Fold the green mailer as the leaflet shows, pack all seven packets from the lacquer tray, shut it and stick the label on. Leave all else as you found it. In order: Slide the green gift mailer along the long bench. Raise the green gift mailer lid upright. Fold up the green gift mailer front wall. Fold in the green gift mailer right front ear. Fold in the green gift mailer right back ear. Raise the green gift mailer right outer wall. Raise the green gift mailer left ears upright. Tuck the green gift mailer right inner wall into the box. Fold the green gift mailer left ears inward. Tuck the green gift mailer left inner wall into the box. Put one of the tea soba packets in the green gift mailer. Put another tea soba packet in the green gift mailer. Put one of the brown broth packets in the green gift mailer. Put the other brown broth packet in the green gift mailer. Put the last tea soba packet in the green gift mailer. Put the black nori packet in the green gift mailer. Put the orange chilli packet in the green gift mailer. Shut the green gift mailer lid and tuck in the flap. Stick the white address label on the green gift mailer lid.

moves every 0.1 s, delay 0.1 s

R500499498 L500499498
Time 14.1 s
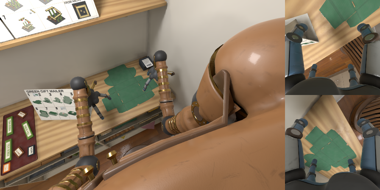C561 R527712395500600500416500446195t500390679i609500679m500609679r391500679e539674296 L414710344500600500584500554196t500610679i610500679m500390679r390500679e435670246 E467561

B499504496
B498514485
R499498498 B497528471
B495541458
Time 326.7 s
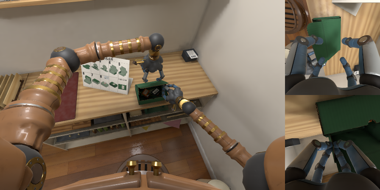C557 R545702396463540584440421511006t500488677i512501677m501514677r488500678e624655249 L514664397498599514420490559090t500555679i555500679m500445679r445500679e417593353 E501557

Rt501507496
Rt501507496
Rt501507496
Rt501507496
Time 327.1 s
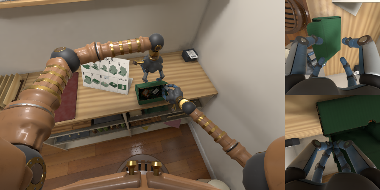C557 R545702396463540584439421511006t500488677i512501677m501514677r488500677e624655249 L514665398498599514420490559090t500555679i555500679m500445679r445500679e417593353 E501557

Rt501507496 L499506494500498500500
Rt501507496 L499513489500495500500
Rt502507496 L499515489500495500500
Rt502507496 L499512493500497500500
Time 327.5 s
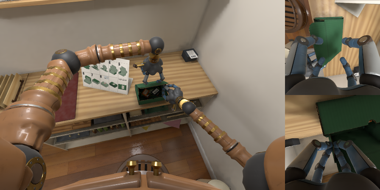C557 R545702396463540584439421511006t500488677i512501677m501514677r488500677e624655249 L514669395497599514417490555090t500555679i555500679m500445679r445500679e417596352 E501557

Rt502507496 L499509496500498500500
Rt502507496 L499506499
Rt502507496
Rt502507496 L499500499
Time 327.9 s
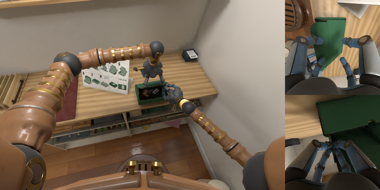C557 R545702396463540584439421511006t500488677i512501677m501514677r488500677e624655249 L514672394497599513416490553090t500555679i555500679m500445679r445500679e417598351 E501557

Rt502507496
Rt502507496
Rt502507496
Rt502507496
Rt502507496m493485491
Rt502507496i490492494 L498499498
Rt502507496
Rt502507496
Rt502507496
Rt502507496 Lm500501500
Rt501504498i494496497m496492495r504503498
R499499498500498500500t500501500i499500500m500499500r501500500
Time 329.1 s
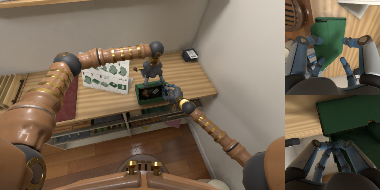C557 R545702396463540584439421511006t500488677i512501677m501514677r488500677e624655249 L514672394497599513416490553090t500555679i555500679m500445679r445500679e417598351 E501557

R500499498500497500500t500499500i501500500m500501500r499500500 Lm500499500
R501499497500497500500t500498500i501499500m500501500r498500500
R503497493500497500500t500498499i502499499m499502499r497500499
R507493485t500497499i502499499m499502499
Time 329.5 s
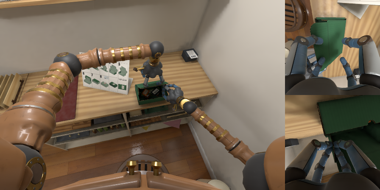C557 R545702395460541582439421509010t500486678i514502678m502516678r487500678e629652250 L514672394497599513416490553091t500555679i555500679m500445679r445500679e417598351 E501557

R510489478t500491501i509499500m498509500r491500501
R513486474t500483501i515499501m498517500r485500501
R517485475501496499500t500482501i516499501m498521500r483500501
R522486480505490496500t500490501m499514501r488500501 L499499499
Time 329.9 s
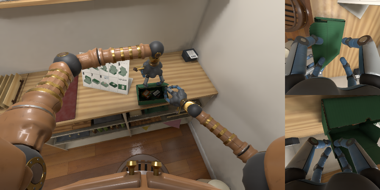C557 R549698387460541582439421509028t500477678i522501677m501524678r479500678e633648243 L514672394497599513416490553091t500555679i554500679m500445679r445500679e417598351 E501557

R524488486508484493500i506500501m500504501r493500501
R524489492510480492500i503500501m500498501
R523489495511478491500m500496501
R522493498512475490500
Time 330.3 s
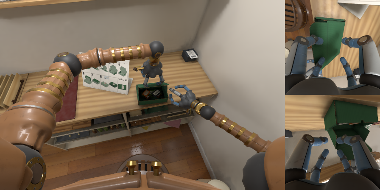C557 R560692380444536575432429484049t500466679i533500679m500535679r467500679e654623249 L514672394497599513416490553091t500555679i554500679m500445679r445500679e417598351 E501557

R522501504513472488500m500499500
R522509510514470487500e509458563
R522514514515469487500 Li501500500
R521515515514471488500
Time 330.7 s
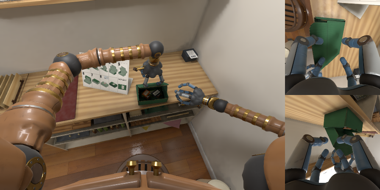C557 R569693382423535554436449443048t500466679i533500679m500534679r467500679e659605272 L514672394497599513416490553091t500555679i554500679m500445679r445500679e417598351 E501557

R517514512511476490500
R511510508508483492500
R504504503504492496500
hold
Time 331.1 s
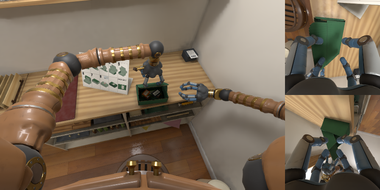C557 R576699385414539533453467418048t500466679i533500679m500534679r467500679e655602285 L514672393497599513416490553091t500555679i555500679m500445679r445500679e416598350 E501557

hold
hold
Li501499500
hold
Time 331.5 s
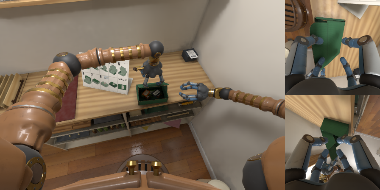C557 R576699386414539533453467418048t500466679i533500679m500534679r467500679e655602285 L514672394497599513416490553091t500555679i555500679m500445679r445500679e416598351 E501557

R498499500
R498499500 Li501499501
hold
hold
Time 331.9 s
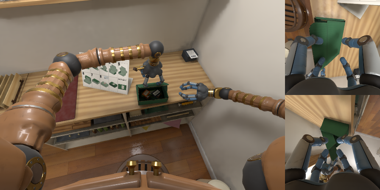C557 R576699386414539533453467418048t500466679i533500679m500534679r467500679e655602285 L514672394497599513416490553091t500555679i555500679m500445679r445500679e416598351 E501557

hold
Li501499500
Rt500507501i500501502m500499502r500500502
Rt500527498i499502506m500498505r503501504
Rt500550488i499504509m499498508r502503508
Rt500551481i498504507m499498508r501503508
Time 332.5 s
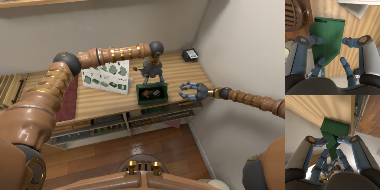C557 R576699386414539533453467418030t500484679i534502684m500534683r467500682e655602285 L514672394497599513416490553091t500555679i555500679m500445679r445500679e416598351 E501557

Ri497503504m499505506r501502505
Ri498501501m500494500r499501503
Ri498501500m500496500r504501500
Rt500498502i496500497m500493496r505500497
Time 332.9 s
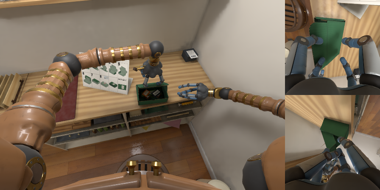C557 R576699386414539533453467418000t500526662i533505689m499534690r465503690e655602285 L514672394497599513416490553091t500555679i555500679m500445679r445500679e416598351 E501557

Rt500495504i493498484m501491485r508498484
Rt500481513i496496463m501495461r505497463
Rt500476515i507495452m501501450r494497454
Ri512497462m501501458r488498465 Li501499499
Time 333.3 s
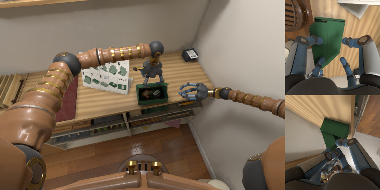C557 R576699386414539533453467418000t500523664i521502662m499534671r479501662e655602285 L514672394497599513416490553091t500555679i555500679m500445679r445500679e416598351 E501557

Rm500499473
Rt500496502i505500494m500506495r493500495
Ri503500497m500504496r497500496
R497500498r498500495
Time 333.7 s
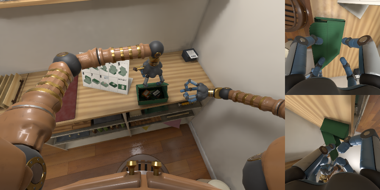C557 R576699386414539533453467418012t500501678i533500633m500532634r467500636e655602285 L514672394497599513416490553091t500555679i555500678m500445679r445500679e416598351 E501557

R485505497500501499500i501500499 L499499498501501500500i501500501
R471511495500503499500
R460515492501505500500 L499499498500501500500
R456516491501505500500 L499499498500502500500i501500501
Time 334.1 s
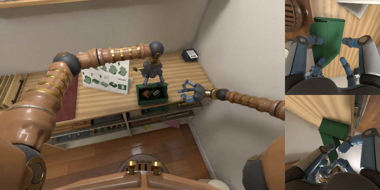C557 R567703385415540536450467420014t500500679i534500632m500534632r465500632e653608284 L514672393497599514417490554091t500555679i555500679m500445679r445500679e416598351 E501557

R458511494 L499498498500502500500
R464506497 L499498498500502500500
R471505500500501499500 L500499498500502500500
R477504501 L500499498500502500500
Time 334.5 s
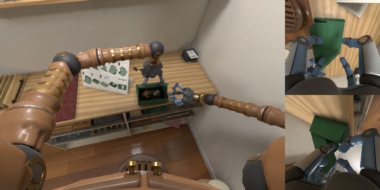C557 R551708384417539539448468421014t500500679i534500632m500534632r465500632e649615286 L514672393497599514418490557091t500555679i555500679m500445679r445500679e417598351 E501557

R487503504 L500498497500502500500i500500499
R495502507 L500498497500502499500
R499502506 L500499497
R499504502t500497502 L501500496500501500500
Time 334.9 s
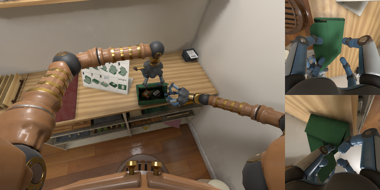C557 R546709386417540539447468421012t500503677i534500632m500534632r465500632e647616288 L515671393498599514420490559091t500555679i555500678m500445679r445500679e416598351 E501557

R500504500 L503506490
R500504499t500494504 L506514484i500499501m501500500
Rt500493504 L505518482e504508498
Rt500495503 L503518484m501499501e502509497
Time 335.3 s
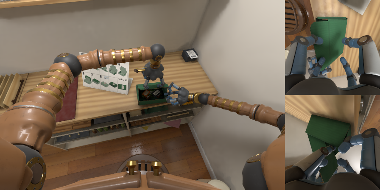C557 R546710387417540540447468421010t500504677i534500632m500534632r465500632e647617289 L517675388498599514421490560090t500555679i555501679m500446678r445500679e418600351 E501557

Rt500495502 L501518489e502511496
Rt500493503 L501521492e503512496
Rt500494503 L500522495502500500500i502497501m502497501
Rt500489505 L499523498504500500500
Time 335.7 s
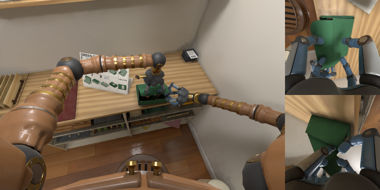C557 R546710387417540540447468421010t500505676i534500632m500534632r465500632e647617289 L518684384498599514421490560088t500555679i553502679m499448678r445500679e418605349 E501557

Rt500488506 L498520501507500500500m502496501
Rt500487506 L498518504509500501500i503497501m502496501
Rt500489506 L497514506513500502500m500498500
Rt500489506 L497510506517500502500m499500500
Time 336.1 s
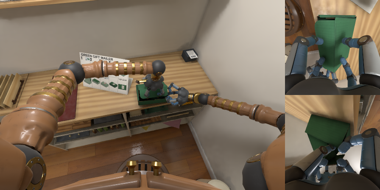C557 R546710387417540539447468421012t500503677i534500632m500534632r465500632e647617289 L518691386496597524421482559091t500555679i555498679m501444679r445500679e419608349 E501557

L497505505513500501500
Rt500488506 Li501501500m499501500
Rt500487507 Lm498502500
Rt500486507 Li500502500
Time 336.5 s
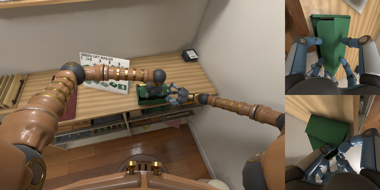C557 R546710387417540539447468421012t500503677i534500632m500534632r465500632e647617289 L517693387495593537421474556092t500555679i556497679m501444679r445500679e419609348 E501557

L498501501t500498500i497502500m498503500r502500500
Rt500486506 L498504501506499501500t500492500i491502500m499508500r508500500
Rt500485507 L499507501512499502500t500496500i496502500m500504500r503500500
L499507501514500502500t500493498i489501497m500511497r509500498e508503500
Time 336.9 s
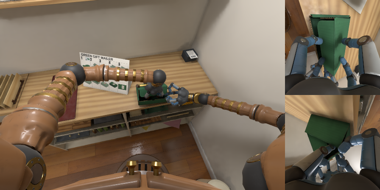C557 R546710387417540539447468421012t500502677i534500632m500534632r465500632e647617289 L517694387494591542421470554084t500550679i553499680m500447679r449500679e420610348 E501557

Rt500484507 L499505501514500502500t500485495i476501492m500524492r522500493e507501501
Rt500485507 L499503500511500501500t500477491i465500486m500535486r533500487
Rt500485507 L499501498507500501500t500479492i470501487m499530488r531499487
R501502499t500485507 Lt500490496i488501495m499511496r518497493
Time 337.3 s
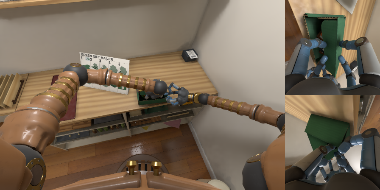C557 R546710387417540539447468421013t500501678i534500632m500534632r465500632e647617289 L517695388492583556422460548053t500539676i534499673m501467673r462503675e422610348 E501557

R502499496t500484507 L500502496501500500500t500496499i501501502m499499502r509496497
R505495494t500485507 Lt500502501i509501506m499490505r501496500
R510493494t500487506 L499502497t500505502i514501507m498486507r496495502
R517492495t500489505 Lt500508503i515502506m499485506r492495503
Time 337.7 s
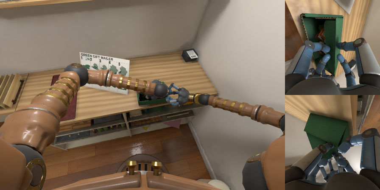C557 R547708384417540539447468421024t500491683i534500632m500534632r465500632e649615287 L518695388492580559422458547042t500534674i527498672m501473672r468505674e423610347 E501557

R523492496t500494502 Lt500508503i513503504m499488504r491495503
R527491495t500499501 Lt500507502i510503503m500491502r492496502
R528489494t500509496e510485495 Lt500503501i505502502m500496501r497497501
R528486493t500514494 Li501502500m500499500
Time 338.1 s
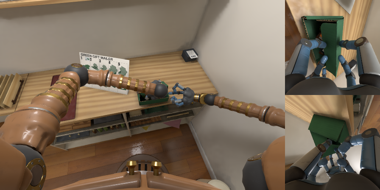C557 R556706383417540540447468422031t500484686i534500632m500534632r465500632e652611283 L517695387492581558422458547064t500543677i540498676m500459677r459502677e422610347 E501557

R525484493t500513494 Lt500495499i495502499m500505499r505499499
R499499499 L499499499t500494499i494502499m500506499r507499499
Lt500494498i492502498m500507498r508499498
Lt500493498i491501497m500507498r510498497
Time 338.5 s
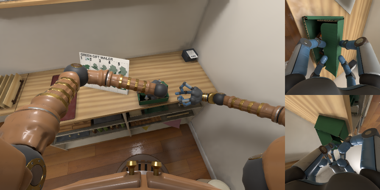C557 R562702381417540539447468421016t500499679i534500632m500534632r465500632e655607282 L517695387492581558422459547060t500541677i540499677m500462676r459502677e422610348 E501557

Li492501498
Lt500499500i499501500m500499501r503499499
Li501502501r502499500
hold
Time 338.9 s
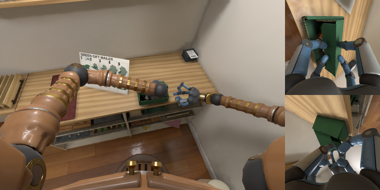C557 R562703381417540539447468421015t500499679i534500632m500534632r465500632e655607281 L517695387492581558422459547054t500539677i536498676m501465676r462502677e422610347 E501557

hold
R500498499
R507493497 L498501500
R513489495500501500500 Lt500500501i502502501m499498501r500498500
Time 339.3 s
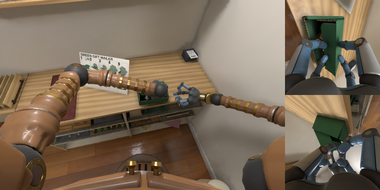C557 R562702381417540539447468421015t500499679i534500632m500534632r465500632e655607281 L517695387492581558422459547057t500539677i537498676m501463676r462502677e422610347 E501557

R510491496 L498501500t500501500i503502501m499497501r499498500
Lt500502501i504502502m500496502r498498501
Lt500502501i504502502m500496501r497498501
Lt500502501i504502502
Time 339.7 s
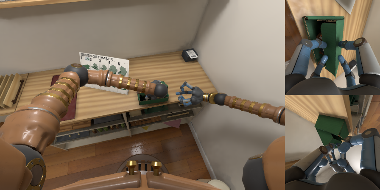C557 R566699380418540540446468422015t500499679i534500632m500534632r465500632e657604279 L517695387492581558422459547061t500541678i539498677m500460678r460501678e422611347 E501557

Lm500497500r497499500
L501503500502499500500t500501500
L504505499504497501500t500501500i501502500r498499500
L504506496505498501500i501501500r499499501
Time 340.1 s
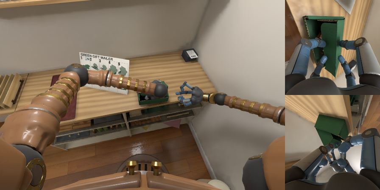C557 R566699380418540540446468422015t500499679i534500632m500534632r465500632e657604279 L517696387491580559421458545066t500543678i543500678m501457678r457501678e424612347 E501557

L503505494505500500500t500498499i498500499m499501500r501499500
L501507492506500500500t500494498i494500498m498505499r506499498
L501509490506500501500t500492498i492500498m498507499r509499498
L502509488502500501500t500492498m498508498r509499497
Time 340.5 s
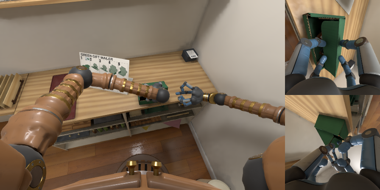C557 R566699380418540540446468422015t500499679i534500632m500534632r465500632e657604279 L518699385489575565421453541066t500543678i540500677m501458678r458501678e427615346 E501557

L502508488496500499500i497501499r506499498
L501506490485500497500t500499500m499502500r502499500
L500503493476500496500t500501501i502500501m499499501r500498501
L499500497482500497500t500503501i504500502m499497501r498498501
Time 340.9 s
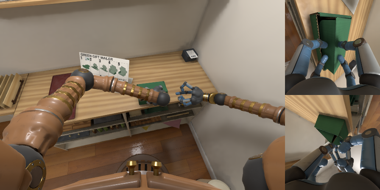C557 R566699380418540540446468422015t500499679i534500632m500534632r465500632e657604279 L519702381491583555421461546056t500538677i536500676m500463677r461502677e424616345 E501557

Lm500496501
Lt500505500i506500501m500494501r495498501
Lt500504501i505500501r494497502
L499499499
